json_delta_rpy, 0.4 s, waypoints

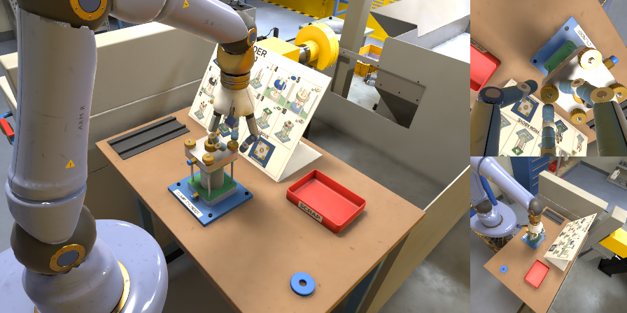R 464 21 168, 0 0 -100, -16 99 0, 35, tips 0 -26 146, 22 13 146, -23 12 146. Base. Camera 1 -407 646, 57 52 -64, 69 -72 3

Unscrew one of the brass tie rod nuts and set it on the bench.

{"arm": {"position": {"x": 0.1, "y": 0.1, "z": -0.2}, "rotation": {"roll": 0.0, "pitch": 0.0, "yaw": 0.2}, "grip": 0.18, "thumb": {"thumb_x": 0.0, "thumb_y": 5.0, "thumb_z": 0.0}, "index": {"index_x": -4.1, "index_y": -2.7, "index_z": 0.1}, "middle": {"middle_x": 4.6, "middle_y": -2.0, "middle_z": 0.0}}, "base": {"forward": 0.1, "left": -0.1, "turn_left": 0.0}}
